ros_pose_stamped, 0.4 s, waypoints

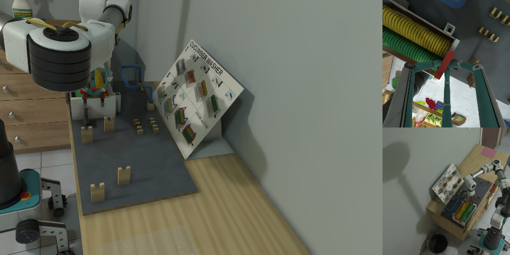R 376 -146 123, -2 8 -100, -8 -99 -8, 11, tips 0 -19 200, 7 6 197, -5 6 197. Base. Camera 245 -1051 635, 42 71 -57, 90 -41 16
pose: {position: {x: 0.3762, y: -0.1465, z: 0.1235}, orientation: {x: -0.998, y: 0.039, z: 0.013, w: 0.042}}
gripper: {position: 0.0112}
thumb: {thumb_x: 0.0000, thumb_y: -0.0188, thumb_z: 0.1996}
index: {index_x: 0.0068, index_y: 0.0060, index_z: 0.1970}
middle: {middle_x: -0.0052, middle_y: 0.0063, middle_z: 0.1973}
base: {forward: 0.0000, left: 0.0000, turn_left: 0.000}

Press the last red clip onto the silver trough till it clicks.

pose: {position: {x: 0.3762, y: -0.1465, z: 0.0995}, orientation: {x: -0.998, y: 0.039, z: 0.015, w: 0.041}}
gripper: {position: 0.0000}
thumb: {thumb_x: 0.0000, thumb_y: 0.0024, thumb_z: 0.1925}
index: {index_x: 0.0068, index_y: -0.0080, index_z: 0.1940}
middle: {middle_x: -0.0053, middle_y: -0.0083, middle_z: 0.1948}
base: {forward: 0.0000, left: 0.0002, turn_left: 0.000}
